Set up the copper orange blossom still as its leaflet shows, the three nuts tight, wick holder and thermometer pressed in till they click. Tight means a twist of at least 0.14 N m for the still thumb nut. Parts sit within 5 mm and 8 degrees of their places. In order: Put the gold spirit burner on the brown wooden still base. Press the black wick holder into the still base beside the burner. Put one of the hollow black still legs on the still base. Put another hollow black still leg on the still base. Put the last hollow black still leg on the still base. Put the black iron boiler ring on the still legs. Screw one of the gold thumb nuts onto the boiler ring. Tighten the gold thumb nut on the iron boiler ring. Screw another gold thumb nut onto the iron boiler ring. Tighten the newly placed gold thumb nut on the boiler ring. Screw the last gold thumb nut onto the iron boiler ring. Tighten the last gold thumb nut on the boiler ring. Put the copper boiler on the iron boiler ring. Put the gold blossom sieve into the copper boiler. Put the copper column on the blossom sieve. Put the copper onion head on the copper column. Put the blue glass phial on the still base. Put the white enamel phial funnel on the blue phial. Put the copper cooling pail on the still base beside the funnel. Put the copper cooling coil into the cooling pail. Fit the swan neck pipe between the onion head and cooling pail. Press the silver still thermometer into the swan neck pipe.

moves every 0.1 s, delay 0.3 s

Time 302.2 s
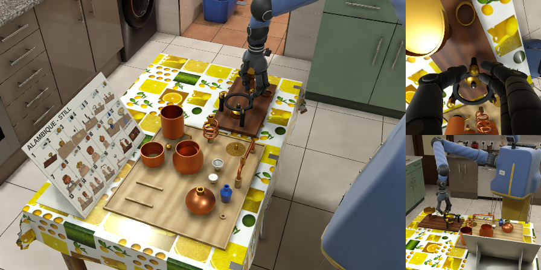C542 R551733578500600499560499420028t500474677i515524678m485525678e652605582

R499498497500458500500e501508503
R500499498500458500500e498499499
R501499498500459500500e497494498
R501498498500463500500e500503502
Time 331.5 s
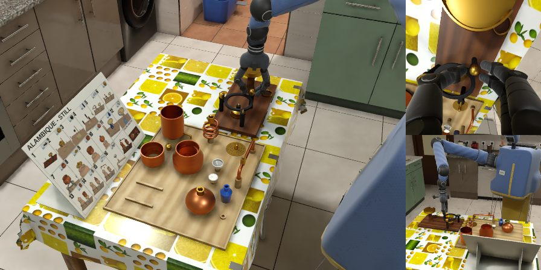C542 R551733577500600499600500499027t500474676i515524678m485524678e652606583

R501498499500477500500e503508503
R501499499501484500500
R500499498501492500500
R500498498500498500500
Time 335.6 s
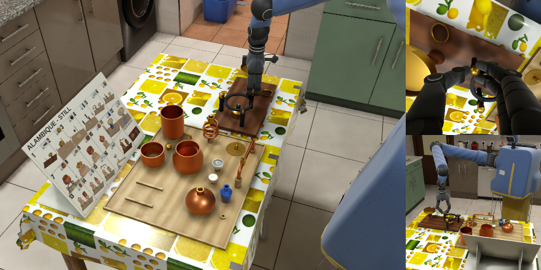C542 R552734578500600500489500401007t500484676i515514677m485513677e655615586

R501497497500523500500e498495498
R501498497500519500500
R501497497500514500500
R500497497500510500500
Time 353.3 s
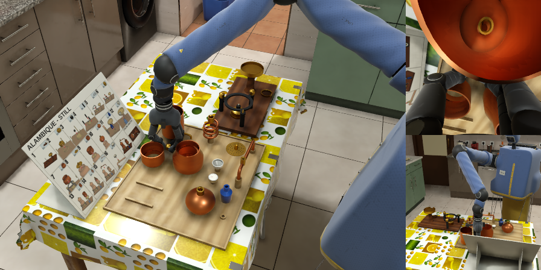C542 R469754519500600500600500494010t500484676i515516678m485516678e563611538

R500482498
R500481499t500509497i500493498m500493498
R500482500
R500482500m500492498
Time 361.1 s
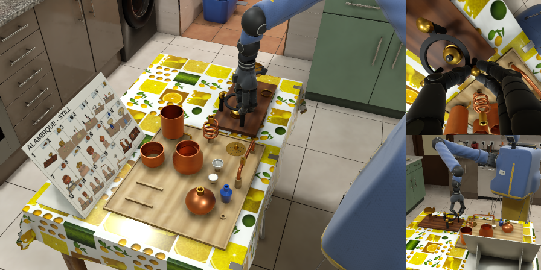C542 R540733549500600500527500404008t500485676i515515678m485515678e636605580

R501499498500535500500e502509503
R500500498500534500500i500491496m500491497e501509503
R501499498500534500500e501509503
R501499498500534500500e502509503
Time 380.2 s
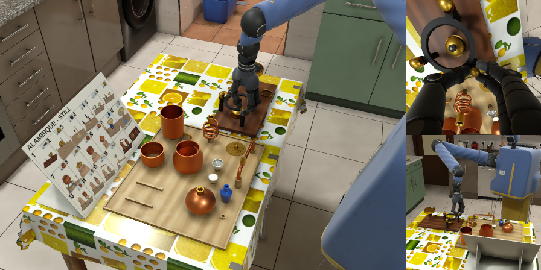C542 R540734549500600500569500428009t500483676i515515678m485515678e636609581

R500498498500535500500e502508503
R501498498500535500500e502507503
R501498498500535500500e500494498
R500498499500534500500e499491497
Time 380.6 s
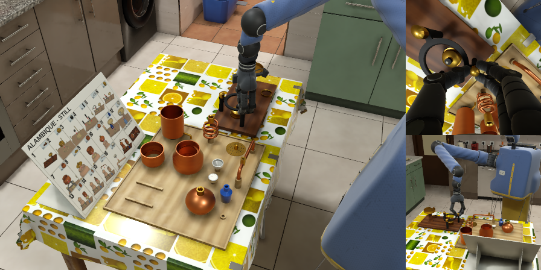C542 R541734549500600500516500401009t500483676i515515677m485515678e637612582

R500498498500534500500e501501500
R501498498500535500500e503507503
R501498498500535500500e503508503
R500498498500534500500e502508503
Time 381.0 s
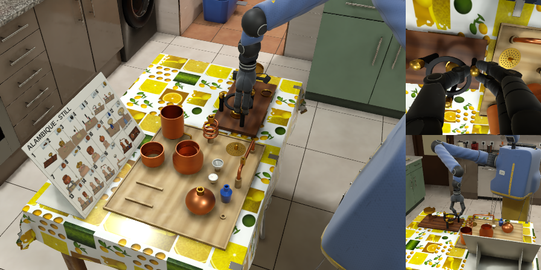C542 R541734549500600500469500405009t500483676i515515677m485514678e637610582

R500498498500535500500e501500500
R500498498500535500500e499490497
R500497498500535500500e500495499
R500498498500534500500e502504502
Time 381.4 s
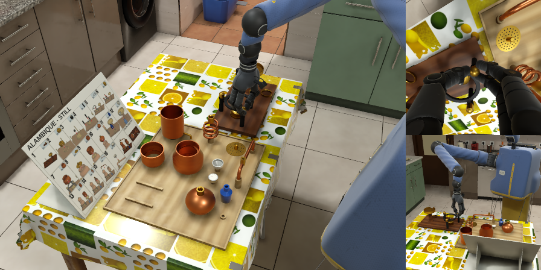C542 R541734549500600500421500439009t500483676i515514677m485514678e638613583

R500498498500535500500e502508503
R500498498500535500500e501508503
R499498498500535500500e501508503
R499497498500535500500e501508502
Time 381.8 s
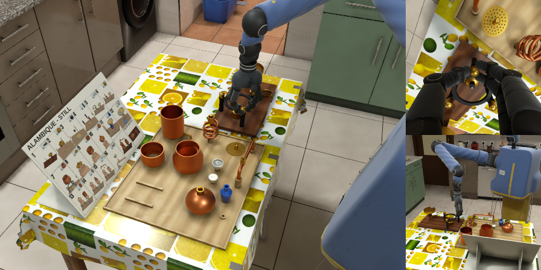C542 R541734548500600500401500488009t500483676i515514677m485514678e637611582

R499497498500533500500t500512495i500493498m500493497e501508502
R499498498500528500500e501507502
R499498499500522500500e500501501
R499497499500515500500e498491497
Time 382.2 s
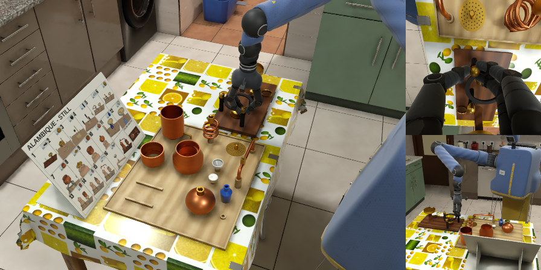C542 R541734548500600500409500541009t500483676i515514677m485514678e637614583

R499498498501510500500e498488496
Re500494498
R500497499500501500500
hold
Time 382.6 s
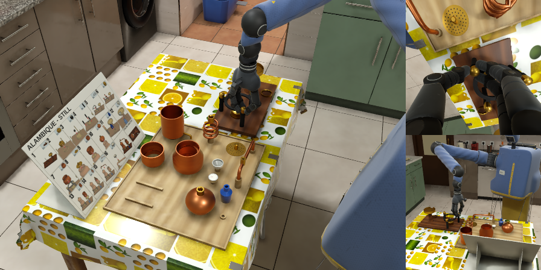C542 R541734548500600500429500570008t500483676i515514678m485514678e637613583

hold
Rt500506498i500496499m500496499
Rt500501500i500499500m500499500
Rt500499500i500501500m500501500
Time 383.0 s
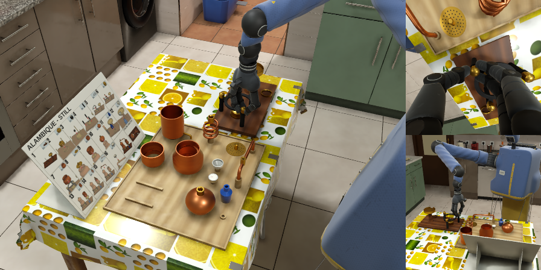C542 R541734548500600500432500573008t500483676i515514678m485514678e637611582

Rt500498500i500503500m500503500
Rt500497499i500504499m500504499
Rt500493499i500508499m500508499
Ri500507500m500508500
Rt500496500m500505500
hold
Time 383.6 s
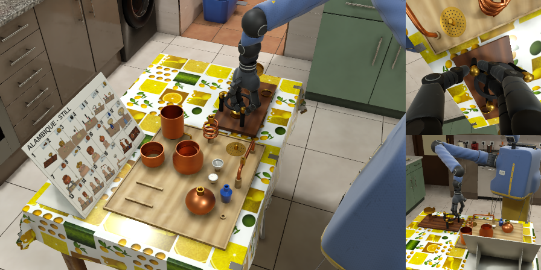C542 R541733548500600500432500573016t500479676i515518678m485518678e637611582

hold
R500499499500497500500
R500499499500491500500
R500499499500485500500
R500498499500478500500e500496499
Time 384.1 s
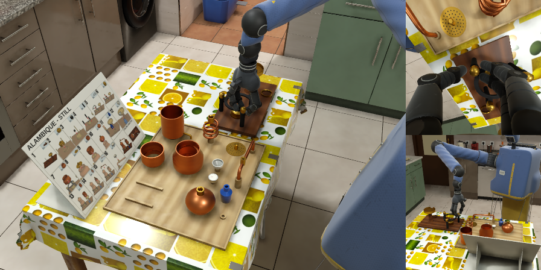C542 R541733548500600500432500573027t500474676i515524678m485524678e637611582

R500498499500471500500e500494498
R500498499500463500500e500494498
R501499499500459500500e500494498
R501499500500459500500e500494498
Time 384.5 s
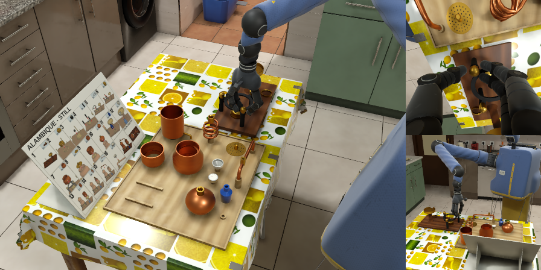C542 R541734548500600500420500560027t500474676i515524678m485524678e637610582

R500499500500458500500e499494498
R499498499500457500500e499493497
R500499499501458500500e498493497
R500499500501458500500e499494497
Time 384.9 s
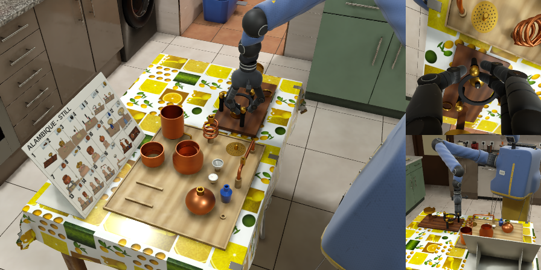C542 R541733548500600500400500507027t500474676i515524678m485524678e636606580

R499498500500458500500e499493497
R499499500500458500500e498493497
R499498500500457500500e497492497
R499498499500458500500e497493497
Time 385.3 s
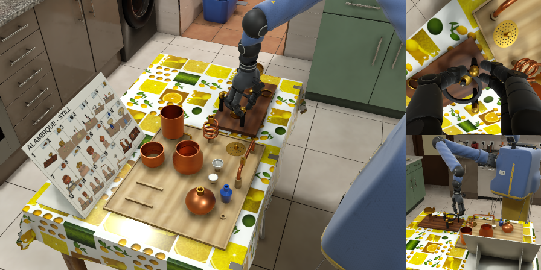C542 R541733549500600500422500438027t500474676i515524678m485524678e635602578

R499498498500458500500e500503501
R500499499500459500500e503511505
R500499499500458500500e501505502
R499498498500458500500e497495498
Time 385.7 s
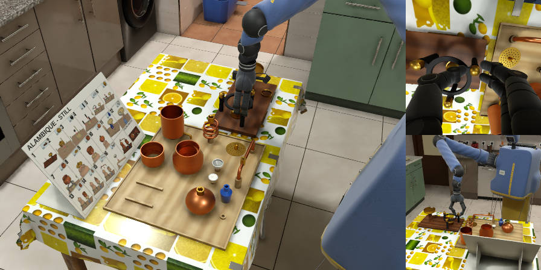C542 R541733549500600500476500403027t500474676i515524678m485524678e634598577

R499498497500458500500e496492496
R498498497500458500500e500505502
R500499498500458500500e502511505
R500500499500458500500
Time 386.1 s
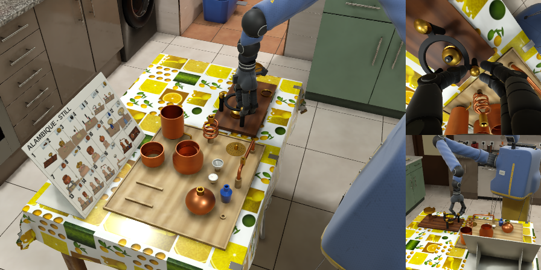C542 R541733549500600499539499408027t500474676i515524678m485524678e634598577

R499498498500457501500
R499498497501458501500
R500498498501459500500e502508504
R500499498500458500500e501509504
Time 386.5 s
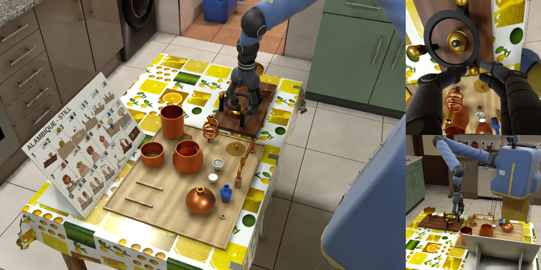C542 R540734549501600499587499451027t500474676i515524678m485524678e633599577

R501500499500461500500e499499500
R500498498500466500500e498494497
R500498497500473500500
R501499498500480500500
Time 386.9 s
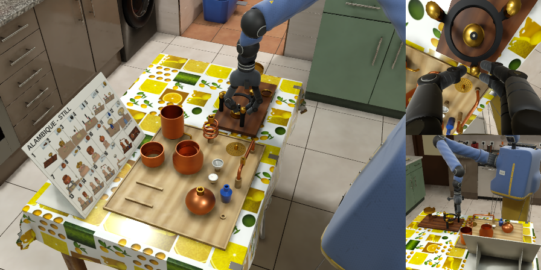C542 R540734548500600500599500514027t500474676i515524678m485524678e633599577

R501498499500488500500
R500498499500495500500
hold
hold
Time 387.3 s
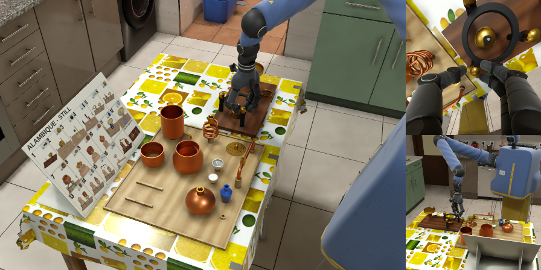C542 R540733548500600500584500554027t500474676i515524678m485524678e633597575

Rt500502500i500497500m500498500
Rt500504500i500496500m500496500
Ri500495500
R500499499t500504500i500495500m500496500
Rt500504500i500495500m500496500
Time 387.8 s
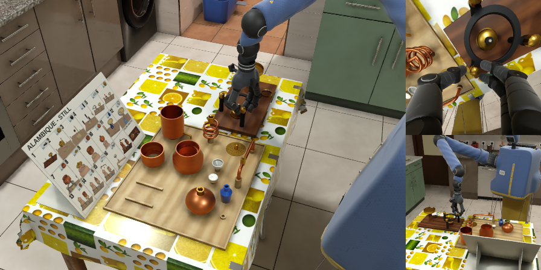C542 R540733548500600500582500558026t500475676i515523678m485524677e633596575

Rt500504500i500495500
Rt500504500i500495500m500496500
Rt500499500i500499500m500496500
hold
